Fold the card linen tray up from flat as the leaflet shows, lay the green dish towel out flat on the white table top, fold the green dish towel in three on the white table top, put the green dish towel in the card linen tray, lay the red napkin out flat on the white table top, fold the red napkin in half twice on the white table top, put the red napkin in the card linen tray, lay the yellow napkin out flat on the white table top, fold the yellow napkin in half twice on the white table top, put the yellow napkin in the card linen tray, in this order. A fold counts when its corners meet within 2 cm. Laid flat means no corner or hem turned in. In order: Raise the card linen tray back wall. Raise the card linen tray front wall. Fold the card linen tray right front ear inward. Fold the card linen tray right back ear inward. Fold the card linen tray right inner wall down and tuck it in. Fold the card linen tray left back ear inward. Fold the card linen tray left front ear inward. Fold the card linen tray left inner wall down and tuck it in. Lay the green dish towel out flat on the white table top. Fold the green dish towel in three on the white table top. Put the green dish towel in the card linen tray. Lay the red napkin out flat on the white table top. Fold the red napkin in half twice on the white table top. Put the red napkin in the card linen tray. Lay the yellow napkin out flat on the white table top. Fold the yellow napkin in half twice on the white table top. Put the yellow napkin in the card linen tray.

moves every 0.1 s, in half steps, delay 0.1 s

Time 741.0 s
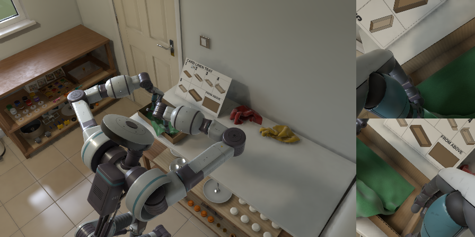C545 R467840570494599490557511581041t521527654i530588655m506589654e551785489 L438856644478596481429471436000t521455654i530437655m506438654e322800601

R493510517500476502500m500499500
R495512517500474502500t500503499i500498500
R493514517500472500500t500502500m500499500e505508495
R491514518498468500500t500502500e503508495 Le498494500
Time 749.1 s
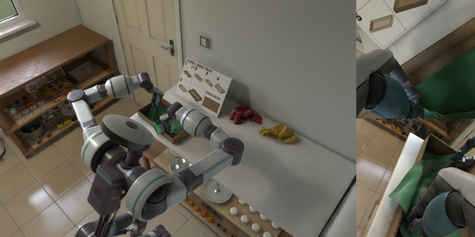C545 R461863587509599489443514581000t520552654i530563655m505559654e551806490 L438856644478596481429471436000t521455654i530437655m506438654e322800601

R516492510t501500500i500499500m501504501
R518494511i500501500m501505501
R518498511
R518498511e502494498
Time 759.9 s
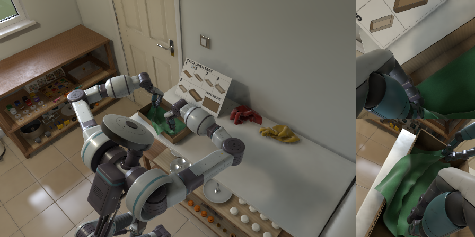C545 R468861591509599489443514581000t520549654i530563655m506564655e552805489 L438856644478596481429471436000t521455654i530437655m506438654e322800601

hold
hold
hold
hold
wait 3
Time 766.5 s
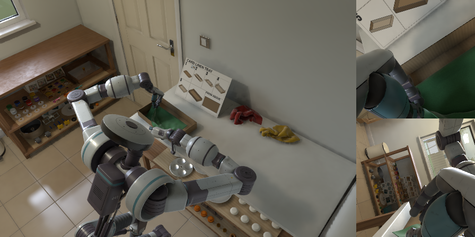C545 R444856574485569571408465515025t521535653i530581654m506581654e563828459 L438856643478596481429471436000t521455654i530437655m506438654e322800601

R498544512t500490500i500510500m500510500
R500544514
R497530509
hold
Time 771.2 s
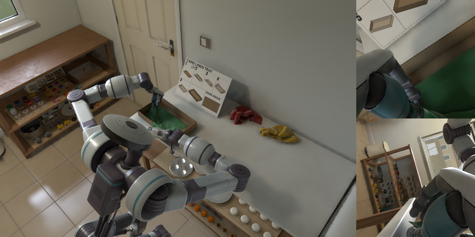C545 R441867585485568572408464514023t521537652i530579654m506582654e557834468 L438856644478596481429471436000t521455654i530437655m506438654e322800601

R506500497t500505500i500494500m500495500
Rt500505500i500494500m500495500
R502500500t500505500i500495500
Rt500504500i500494500m500495500
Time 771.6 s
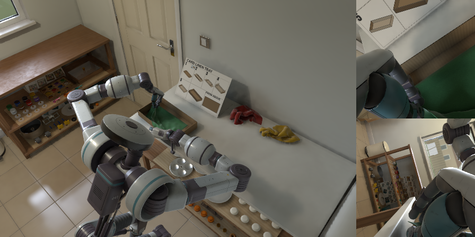C545 R442867585485568572408464514013t521541653i530573655m506576654e558833467 L438856644478596481429471436000t521455654i530437655m506438654e322800601

Rt500504500i500494500m500495500
Rt500504500i500494500m500495500
Rt500504500i500493499m500495500
Rt500505500m500495500
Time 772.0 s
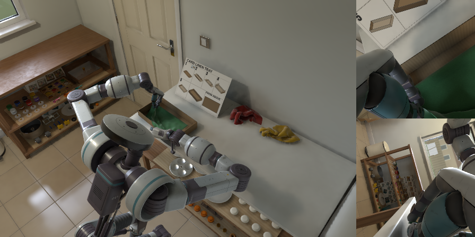C545 R442867585485568572408464514001t522546653i530566655m506570655e558832467 L438856644478596481429471436000t521455654i530437655m506438654e322800601

Rt500505500m500495500
Rt500507500i500496499m500495500
Rt500504499i500497499m500499500
Rt501511496i499491497m500497498
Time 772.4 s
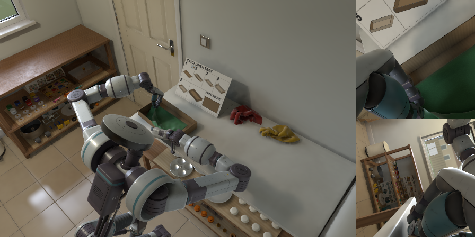C545 R442867585485568572408464514000t521548654i530565656m506565655e558832467 L438856644478596481429471436000t521455654i530437655m506438654e322800601

Rt502518494i499487495m501494497
Rt502522493i499487495m501493497
hold
hold
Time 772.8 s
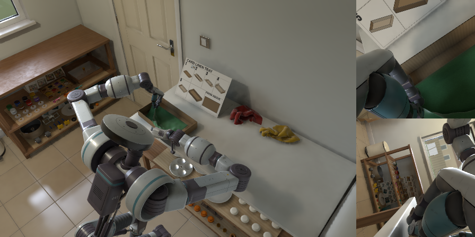C545 R442867585485568572408464514000t521549654i530561654m506564655e558832467 L438856644478596481429471436000t521455654i530437655m506438654e322800601

hold
hold
hold
hold
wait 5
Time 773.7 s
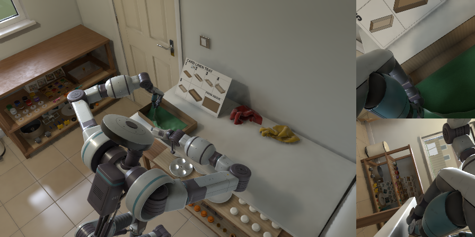C545 R442867585485568572408464514000t521549654i530561654m506564655e558832467 L438856644478596481429471436000t521455654i530437655m506438654e322800601

hold
hold
hold
hold
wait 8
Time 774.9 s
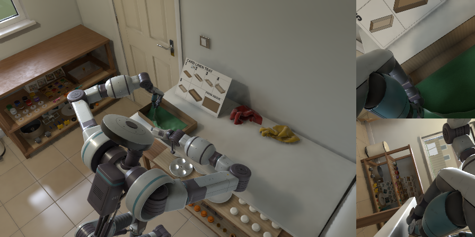C545 R442867585485568572408464514000t521549654i530561654m506564655e558832467 L438856644478596481429471436000t521455654i530437655m506438654e322800601

hold
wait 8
R500498500
R500490498496500501500
R497482496492500501500
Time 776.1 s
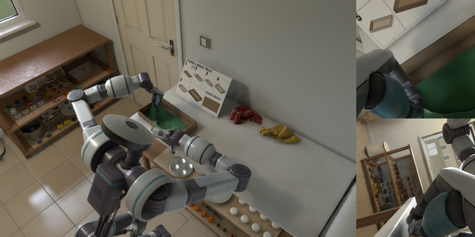C545 R442866585484568572408464514000t521549654i530561654m506564655e558832467 L438856644478596481429471436000t521455654i530437655m506438654e322800601

R495476497490502503500
R495472497488502504500
R500470498484502504500
R504466501483504507500
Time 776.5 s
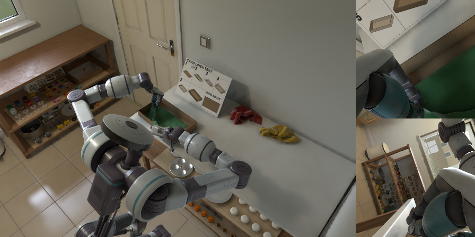C545 R441862584484573566409464518000t521549654i530561654m506564655e559828469 L438856644478596481429471436000t521455654i530437655m506438654e322800601

R509464505477506508500
R513460506473506508500e505434519
R515458508471504508500e505430519
R517464507471504508500e502448514
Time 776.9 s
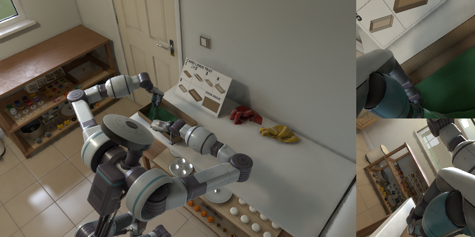C545 R443854584482582554411462527000t521549654i530560654m506564655e560817472 L438856644478596481429471436000t521455654i530437655m506438654e322800601

R520472509471506510500e500466512
R524476511471506510500
R526484508471504508500
R526486510473504508500
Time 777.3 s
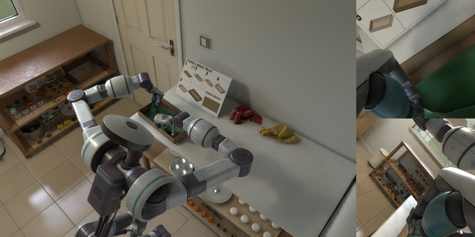C545 R448849585477590537415463538000t521549654i530560654m506564655e560809475 L438857643478596481429471436000t521455654i530437655m506438654e322800601

R528492512475506508500
R530496512477504508500
R530496512481504507500
R526498510483504505500
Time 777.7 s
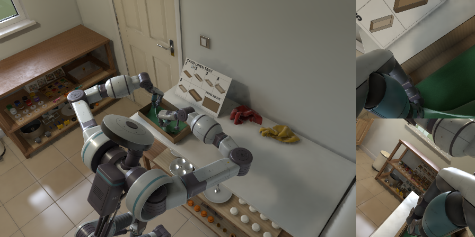C545 R453847586473594521418466546000t521549654i530560654m506564655e559810476 L438856644478596481429471436000t521455654i530437655m506438654e322800601

R517498505e498492502
R506498501496500501500e500492500
hold
hold
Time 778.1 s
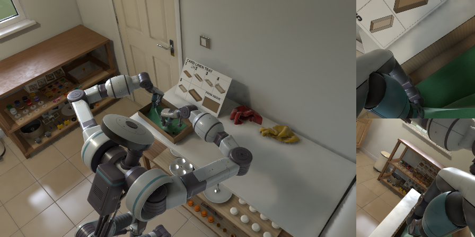C545 R456847587471594516420467550000t521549654i530560654m506564655e559809476 L438856644478596481429471436000t521455654i530437655m506438654e322800601

hold
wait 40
R510498502494504503500
R521494503490506503500
R529492504487508506500
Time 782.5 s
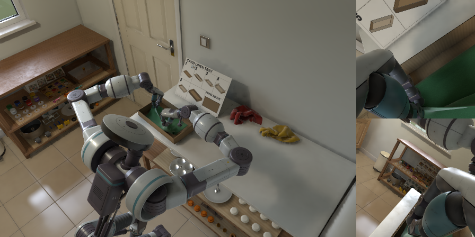C545 R457847587470595514421468552000t521549654i530560654m506564655e559809476 L438856644478596481429471436000t521455654i530437655m506438654e322800601

R529494506485508506500
R534498509485510506500
R534502511483512507500
R536506513483512507500e502494498
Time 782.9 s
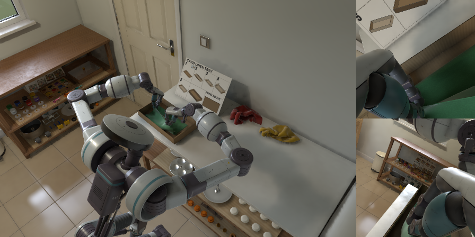C545 R463846588467594506426470560000t520549654i530560654m506564655e560809475 L438856643478596481429471436000t521455654i530437655m506438655e322800601

R534512513483510505500e500496502
R535520515484508504500e498502502
R533526515484508504500
R530524514490506503500
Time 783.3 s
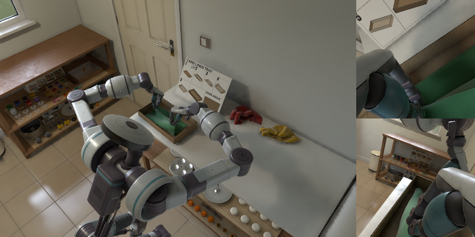C545 R470849591463593497431474568000t520549654i530560654m506565656e560809475 L438856643478596481429471436000t521455654i530437655m506438655e322800601

R524524513
R522522511
R520520509
R518518509
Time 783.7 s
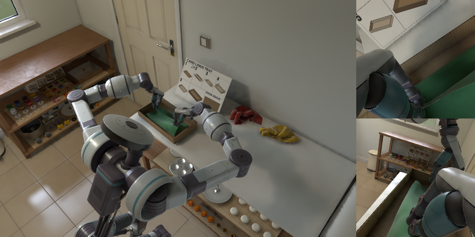C545 R475854593461592495433475570000t520549654i530560654m506566656e559813476 L438856643478596481429471436000t521455654i530437655m506438655e322800601

R513518508
R509512505
R502506502
hold
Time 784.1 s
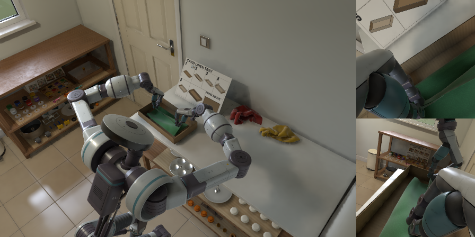C545 R477856595461592495433475570000t520549654i530560654m506566656e558815476 L438856643478596481429471436000t521455654i530437655m506438655e322800601

hold
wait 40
R505504503500504498500 L501504506
R507508509499508496500 L505510509
R508510513499510496500e502480502 L508514511
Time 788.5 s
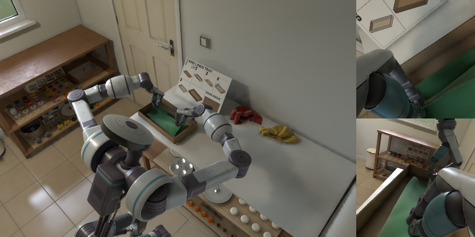C545 R478857596462592496434476571000t520549654i530560654m506566656e558815476 L438857644478596481429471436000t521455654i530437655m506438655e322800601

R508510513499512494500e502478502 L510514511
R510512513499514494500e504480499 L512514510
R514514512499514494500 L514516512
R516514512499512494500 L514518512
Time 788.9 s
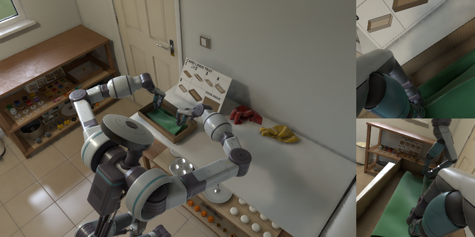C545 R480859599465594498439479577000t520549654i530560654m506566656e558812477 L441860646478596480429471436000t521455654i530437655m506438655e325801602

R514514512499512494500 L514516512
R512512512501512494500 L512514512
R512512510501510494500 L512512512
R509512509499510494500t504520493 L510510511
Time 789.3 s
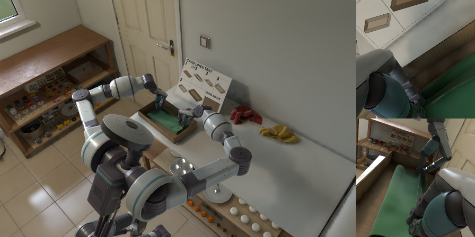C545 R483862601468595501445481581000t519550654i530560654m506566656e559809477 L443863648478596480429471436000t521455654i530437655m506438655e328802604

R509510509499508496500 L508508511
L503506508
R502504500500502498500
R500500498
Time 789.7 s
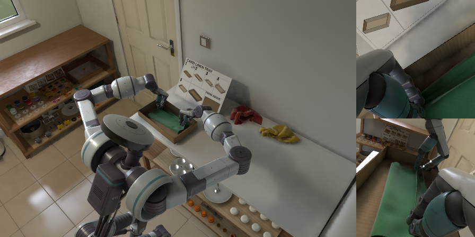C545 R484864603470595501448482584000t520550654i530560654m506566656e559808477 L445865650478596480429471436000t521455654i530437655m506438655e330803605

hold
hold
hold
R493496493 L493494495
R486492486 L486488490
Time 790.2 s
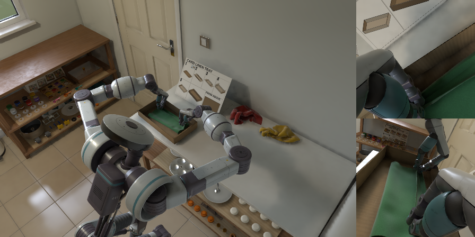C545 R484864603470595501448483584000t520550654i530560654m506566656e559808477 L445865649478596481429471436000t521455654i530437655m506438655e330803605

R479486483e505476495 L481484485
R477484481 L479482483
R475480480 L479478481e478484489
R474480478 L477476481
